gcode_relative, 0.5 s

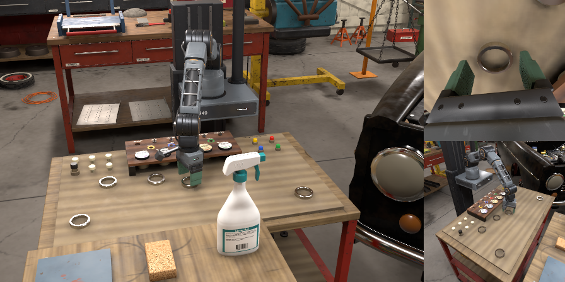R 599 -185 46, 1 -1 -100, -96 -30 0, 76. Base. Camera 1904 -407 845, -87 20 -45, 23 97 0

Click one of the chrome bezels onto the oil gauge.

G91 G1 X-0.1 Y1.0 Z-17.7 A0.0 B0.0 C0.0 S45.8
